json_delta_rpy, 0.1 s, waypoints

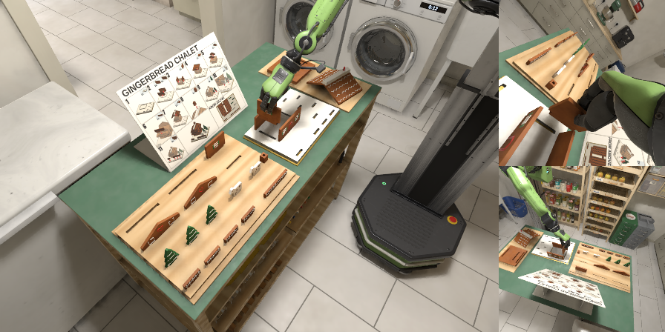R 522 -570 150, 7 -27 -96, 100 5 5, 2, tips 15 37 124, 24 53 126, 5 54 125, -10 43 55. Base. Camera 1173 -122 836, -48 -40 -78, -63 78 -1

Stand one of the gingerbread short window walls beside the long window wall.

{"arm": {"position": {"x": -0.2, "y": -0.3, "z": -1.7}, "rotation": {"roll": 0.1, "pitch": 0.1, "yaw": 0.5}, "grip": 0.00, "thumb": {"thumb_x": 3.3, "thumb_y": 22.8, "thumb_z": -8.9}, "index": {"index_x": -3.1, "index_y": -13.2, "index_z": -5.5}, "middle": {"middle_x": 0.1, "middle_y": -8.7, "middle_z": -5.0}, "ring": {"ring_x": 0.0, "ring_y": -0.9, "ring_z": 0.8}}, "base": {"forward": 0.3, "left": 0.0, "turn_left": 0.0}}
